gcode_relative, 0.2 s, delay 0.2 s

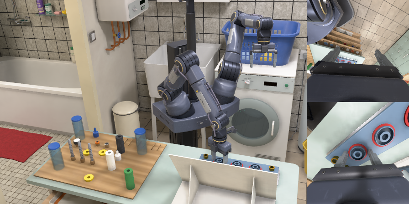R 475 -177 42, 0 0 -100, 99 16 0, 64. L 248 281 353, 16 -11 -98, 56 83 0, 110. Base. Camera 1595 -1024 1125, -80 37 -47, 46 89 -8

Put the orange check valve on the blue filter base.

T1 G91 G1 X0.0 Y-0.4 Z4.1 A0.0 B0.0 C0.0 S75.6
